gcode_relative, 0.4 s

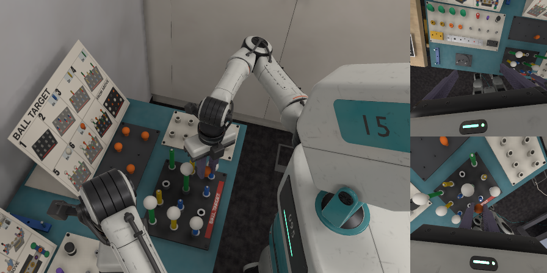R 295 -267 1014, 1 0 -100, -88 -48 -1, 25. L 469 59 1216, 0 0 -100, 0 -100 0, 128. Camera 374 313 1949, -7 -60 -80, -100 4 6

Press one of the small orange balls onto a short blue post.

T1 G91 G1 X-7.4 Y-0.6 Z-48.8 A0.0 B0.0 C0.0 S0.1
